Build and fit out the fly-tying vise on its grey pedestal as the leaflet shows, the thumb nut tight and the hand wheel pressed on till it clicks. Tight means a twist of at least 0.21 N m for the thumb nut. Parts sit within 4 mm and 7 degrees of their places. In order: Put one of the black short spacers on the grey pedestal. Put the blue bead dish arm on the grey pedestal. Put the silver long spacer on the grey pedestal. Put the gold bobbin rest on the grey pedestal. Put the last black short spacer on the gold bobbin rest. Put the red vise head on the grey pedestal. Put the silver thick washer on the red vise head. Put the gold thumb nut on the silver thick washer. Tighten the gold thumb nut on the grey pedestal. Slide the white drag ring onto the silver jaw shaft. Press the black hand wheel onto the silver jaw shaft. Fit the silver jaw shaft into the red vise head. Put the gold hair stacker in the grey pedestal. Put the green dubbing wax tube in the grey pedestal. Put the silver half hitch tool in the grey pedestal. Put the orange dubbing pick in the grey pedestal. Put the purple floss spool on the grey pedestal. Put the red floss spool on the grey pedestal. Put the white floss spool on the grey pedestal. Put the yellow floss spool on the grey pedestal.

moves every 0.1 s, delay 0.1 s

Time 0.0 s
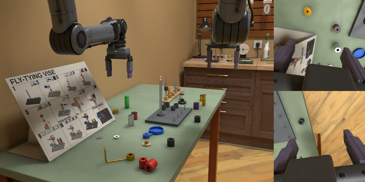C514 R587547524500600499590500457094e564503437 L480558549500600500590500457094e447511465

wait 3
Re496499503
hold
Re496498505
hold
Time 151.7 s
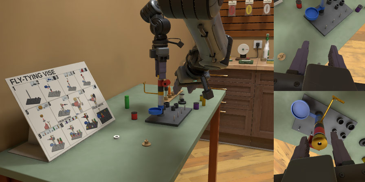C514 R527559542501600500474500597045e560472604 L540559481483564575598501522041e524487363

R500500500500470500500
R500500500500470500500
R500500500500470500500
R500500500500470500500
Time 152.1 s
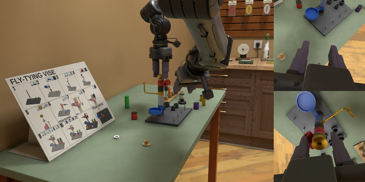C514 R526559542500600501433500575045e559471604 L540559481483564575598501522041e524487363

R500500500500470500500
R500500500500470500500
R500500500500470500500
R500500500500470500500
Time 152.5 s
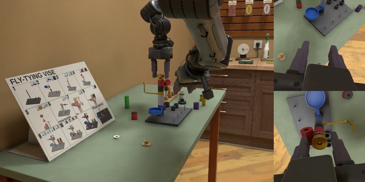C514 R526559543500600501407500537045e558471604 L540559481483564575598501522041e524487363

R500500500500470500500
R500500500500470500500
R500500500500470500500
R500500500500470500500
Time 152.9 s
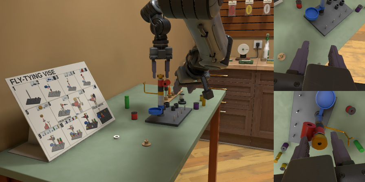C514 R526559543500600501400500491045e557469604 L540559481483564575598501522041e524487363

R500500500500470500500
R500500500500470500500
R500500500500470500500
R500500500500470500500
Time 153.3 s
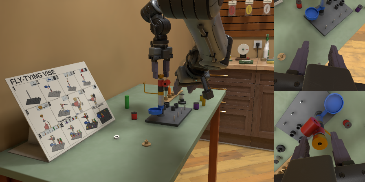C514 R526559543500600501415500447045e557468605 L540559481483564575598501522041e524487363

R500500500500470500500
R499500500500470500500
R499500500500470500500
R500500500500470500500
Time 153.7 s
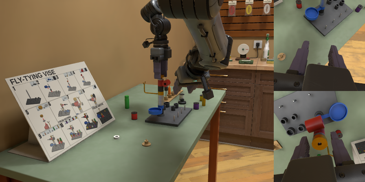C514 R525559542499600501448500415045e556467605 L540559481483564575598501522041e524487363

R501500500500470500500
R500500500500476500500
R500499500500488500500
hold
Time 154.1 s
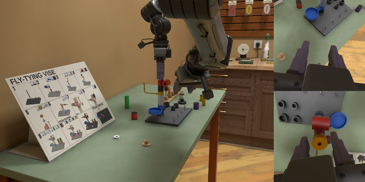C514 R525559542499600500488500401045e555466605 L540559481483564575598501522041e524487363

hold
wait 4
R500500500500500500497
hold
hold
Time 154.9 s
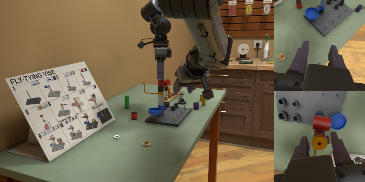C514 R525558542499600500490500400045e555466605 L540559481483564575598501522041e524487363

R500500500500500500497
hold
R500500500500500500497
hold
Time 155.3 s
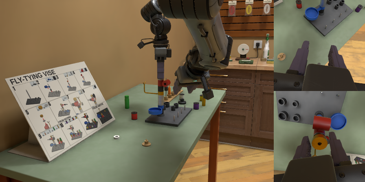C514 R525558542499600500490500400039e555466605 L540559481483564575598501522041e524487363

R500500500500500500497
hold
R500500500500500500497
hold
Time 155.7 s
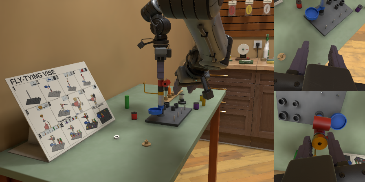C514 R525558542499600500490500400033e555466605 L540559481483564575598501522041e524487363

R500500500500500500497
hold
R500500500500500500497
R500500500500500500497
R500500500500500500497
hold
R500500500500500500497
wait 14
R500500500500508500500
R500500500500523500500
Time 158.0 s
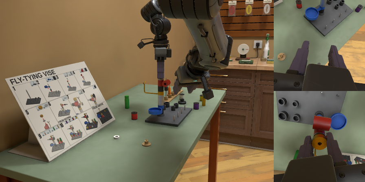C514 R525558542499600500489500401030e555466605 L540559481483564575598501522041e524487363

R500500500500535500500
R499500500500539500500
R499500500500539500500
R499500500500538500500
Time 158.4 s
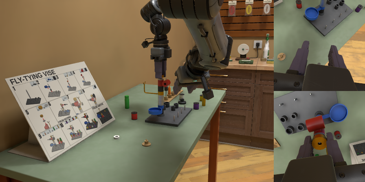C514 R525559542500600501441500419030e556468605 L540559481483564575598501522041e524487363

R499500500500539500500
R500500500500539501500
R500500500500539501500
R500500500500539500500
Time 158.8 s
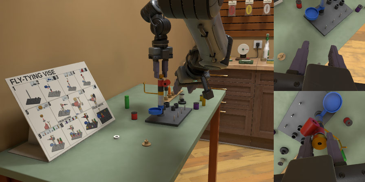C514 R526559543499600501406500467030e558470604 L540559481483564575598501522041e524487363

R500500500500539500500
R499500500500539500500
R500500500500538500500
R500500500500538500500
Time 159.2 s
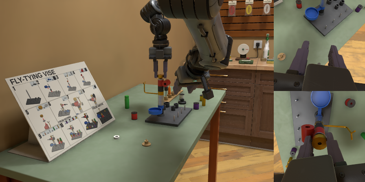C514 R526559543500600501403500525030e559472604 L540559481483564575598501522041e524487363

R500500500500539500500
R500500500500539500500
R500500500500539500500
R500500500500539500500
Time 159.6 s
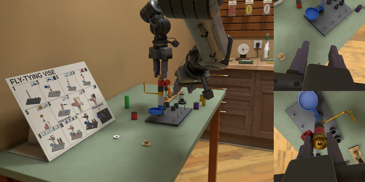C514 R526559542501600501434500575030e561474603 L540559481483564575598501522041e524487363

R500500500500539500500
R500500500500539500500
R500500500500539500500
R500500500500531500500
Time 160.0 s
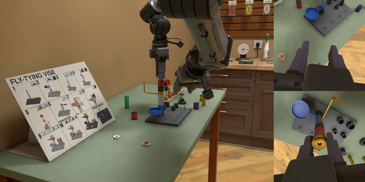C514 R527559542501600500488500599030e562476602 L540559481483564575598501522041e524487363

R500500500500515500500
R500500500500504500500
hold
hold
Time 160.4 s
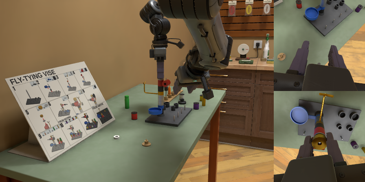C514 R527559542501600500510500600030e563477602 L540559481483564575598501522041e524487363

R500500500500500500516
hold
hold
hold
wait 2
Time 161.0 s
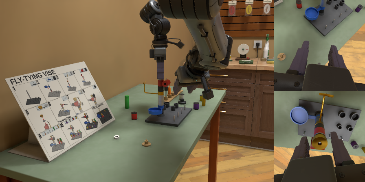C514 R527559542501600500510500600046e563477602 L540559481483564575598501522041e524487363

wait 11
R500500500500494500500
R500500500500482500500
R500500500500473500500
R500500500500470500500
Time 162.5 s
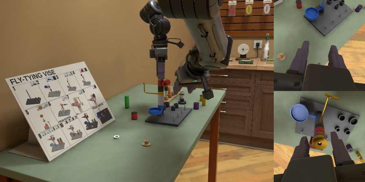C514 R527559542501600500492500600046e562477602 L540559481483564575598501522041e524487363

R500500500500470500500
R500500500500470500500
R500500500500470500500
R500500500500470500500
